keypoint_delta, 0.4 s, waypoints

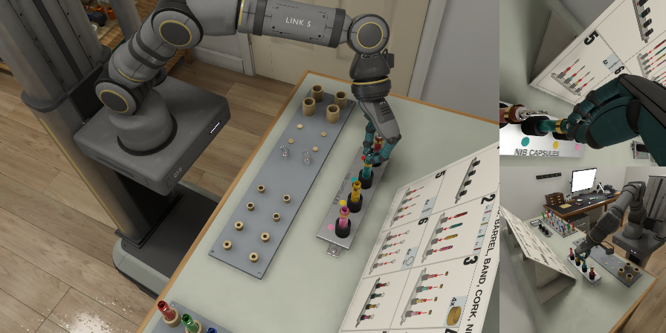R 147 677 505, -28 96 -7, 50 8 -86, 0, tips 12 33 104, 19 44 104, 5 46 105. Base. Camera 1636, -9 80 59, 99 12 0

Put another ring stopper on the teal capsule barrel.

R500499486507499533492499519t499507497i500499500m500495498 B500500500
